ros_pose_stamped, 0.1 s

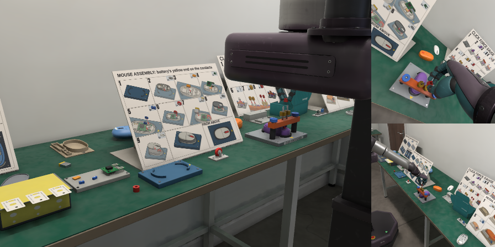R 403 -446 956, 0 0 -100, 100 0 0, 7, tips 15 34 124, 24 57 125, 6 55 125, -10 42 58, -21 41 53. Base. Camera -277 608 1187, 73 -63 -27, -65 -76 1
pose: {position: {x: 0.4034, y: -0.4462, z: 0.9561}, orientation: {x: -0.709, y: -0.705, z: 0.000, w: 0.002}}
gripper: {position: 0.0074}
thumb: {thumb_x: 0.0148, thumb_y: 0.0337, thumb_z: 0.1243}
index: {index_x: 0.0239, index_y: 0.0571, index_z: 0.1248}
middle: {middle_x: 0.0058, middle_y: 0.0550, middle_z: 0.1255}
ring: {ring_x: -0.0099, ring_y: 0.0419, ring_z: 0.0581}
little: {little_x: -0.0212, little_y: 0.0406, little_z: 0.0526}
base: {forward: 0.0000, left: 0.0000, turn_left: 0.000}

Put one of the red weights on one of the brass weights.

pose: {position: {x: 0.4029, y: -0.4438, z: 0.9543}, orientation: {x: -0.709, y: -0.706, z: 0.000, w: 0.002}}
gripper: {position: 0.0000}
thumb: {thumb_x: 0.0150, thumb_y: 0.0391, thumb_z: 0.1230}
index: {index_x: 0.0230, index_y: 0.0535, index_z: 0.1235}
middle: {middle_x: 0.0058, middle_y: 0.0531, middle_z: 0.1246}
ring: {ring_x: -0.0100, ring_y: 0.0420, ring_z: 0.0581}
little: {little_x: -0.0208, little_y: 0.0406, little_z: 0.0527}
base: {forward: 0.0000, left: -0.0002, turn_left: 0.000}
